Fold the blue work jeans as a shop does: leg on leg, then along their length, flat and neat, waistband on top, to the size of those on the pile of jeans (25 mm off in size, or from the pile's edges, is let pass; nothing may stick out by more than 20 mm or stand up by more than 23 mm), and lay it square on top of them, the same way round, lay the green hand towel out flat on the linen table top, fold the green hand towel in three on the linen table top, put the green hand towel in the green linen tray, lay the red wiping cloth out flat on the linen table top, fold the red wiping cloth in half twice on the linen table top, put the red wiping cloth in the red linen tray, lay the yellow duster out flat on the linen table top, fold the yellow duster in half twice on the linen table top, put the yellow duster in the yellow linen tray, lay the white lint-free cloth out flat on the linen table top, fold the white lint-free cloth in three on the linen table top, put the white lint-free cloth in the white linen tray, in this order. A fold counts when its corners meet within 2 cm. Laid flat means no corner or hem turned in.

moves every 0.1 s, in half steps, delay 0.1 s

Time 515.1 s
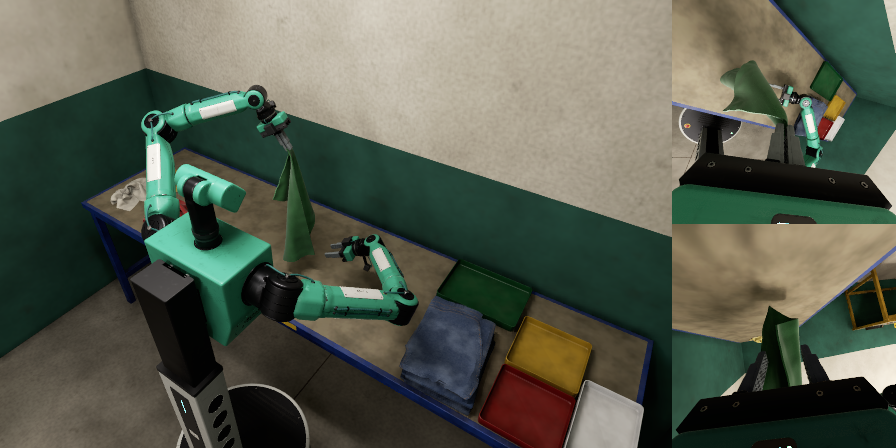C539 R489826605416542535461499408048e548784493 L456715622549586487584450478002e340694623

R444530524e480518538
R457518515
R477508506
R493502500500500500500
hold
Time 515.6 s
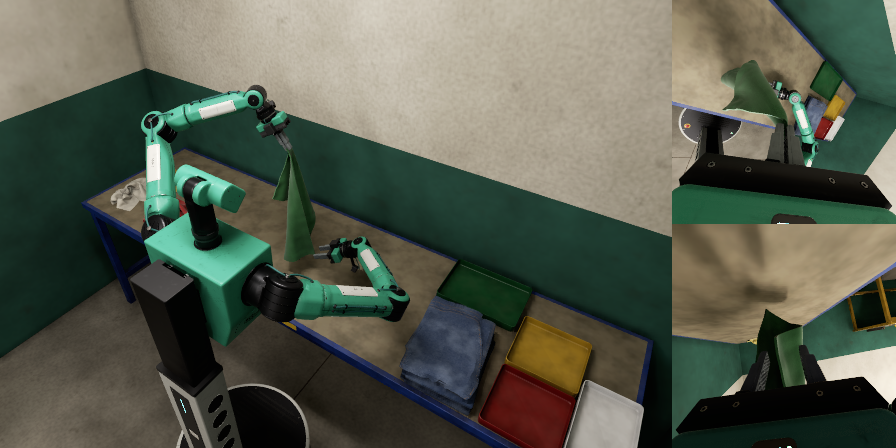C539 R478833610416543535461500408044e543790501 L455715622549586487584450478002e340694623

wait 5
R501498497
hold
hold
hold
R491502504500500500503
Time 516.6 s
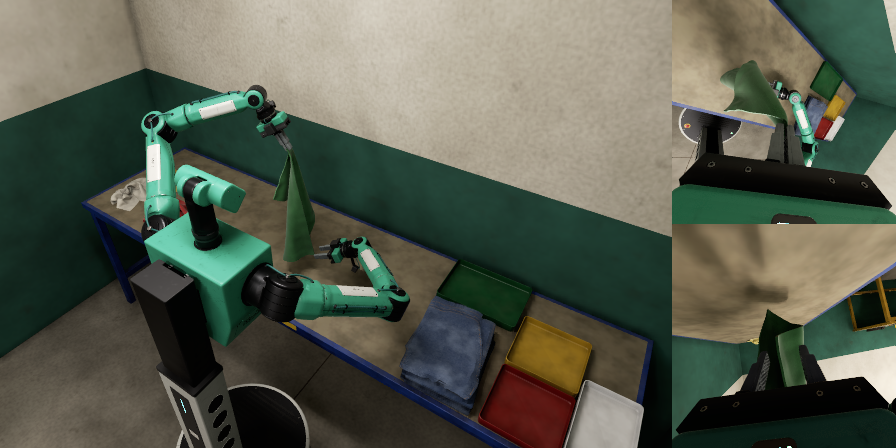C539 R479833610416542535462500408044e543790501 L456715622549586487584450478002e340694623

R481506508500500500496
R476508511
R477508513500500500492
R479510512
R478510510
